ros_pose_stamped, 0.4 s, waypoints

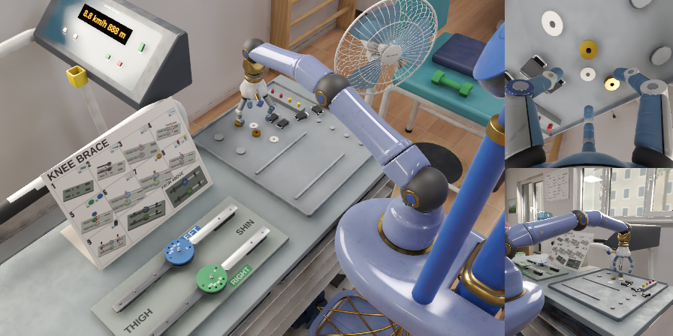R 697 -110 58, 0 0 -100, 92 39 0, 83, tips 0 -51 147, 42 25 147, -42 24 147. Base. Camera -133 888 1138, 44 -53 -72, -76 -65 1
pose: {position: {x: 0.6970, y: -0.1096, z: 0.0578}, orientation: {x: 0.551, y: 0.834, z: 0.002, w: 0.001}}
gripper: {position: 0.0829}
thumb: {thumb_x: 0.0000, thumb_y: -0.0508, thumb_z: 0.1467}
index: {index_x: 0.0424, index_y: 0.0245, index_z: 0.1469}
middle: {middle_x: -0.0422, middle_y: 0.0241, middle_z: 0.1469}
base: {forward: 0.0000, left: 0.0000, turn_left: 0.000}

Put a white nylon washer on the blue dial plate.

pose: {position: {x: 0.6970, y: -0.1096, z: 0.0577}, orientation: {x: 0.551, y: 0.834, z: 0.002, w: 0.001}}
gripper: {position: 0.0716}
thumb: {thumb_x: 0.0000, thumb_y: -0.0441, thumb_z: 0.1465}
index: {index_x: 0.0352, index_y: 0.0206, index_z: 0.1460}
middle: {middle_x: -0.0351, middle_y: 0.0200, middle_z: 0.1460}
base: {forward: -0.0001, left: 0.0000, turn_left: 0.000}
